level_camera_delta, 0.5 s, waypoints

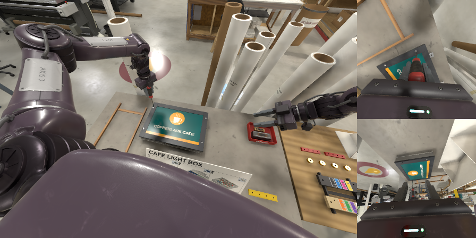R 350 451 283, -67 71 22, -31 -1 -95, 47. L -182 538 539, 1 100 -1, 69 0 72, 29. Base. Head 23 57. Camera 1627, 0 84 54, 100 0 0

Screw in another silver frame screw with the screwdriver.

R500501501500500500500 L500505499501620501471 B500500500
